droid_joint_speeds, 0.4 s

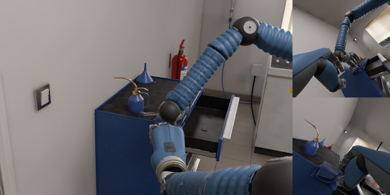R joints 112 -6 29 78 98 102 -30, 711 -290 204, 2 -57 -82, 4 -82 57, 41, tips 27 42 198, 37 107 201, 7 110 200, -22 109 195. L joints 104 51 45 110 -110 33 13, 649 75 247, 32 -70 -64, -27 58 -77, 35, tips 26 -45 198, 37 -105 200, 7 -105 199, -22 -106 194. Torso joints 333. Camera 411 1042 840, 30 -88 -37, -94 -33 4

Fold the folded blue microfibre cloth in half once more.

[0.14, 0.07, -0.01, 0.27, -0.13, -0.22, -0.01, 0.63, 0.000, 0.005, 0.000, 0.000, 0.000, 0.000, -0.003, 0.004, 0.001, 0.001, -0.003, -0.003, 0.00, 0.00, 0.00, 0.00, 0.00, 0.00, 0.00, 0.78, 0.000, 0.000, 0.000, 0.000, 0.000, 0.000, 0.000, 0.000, 0.000, 0.000, 0.000, 0.000, 0.001]
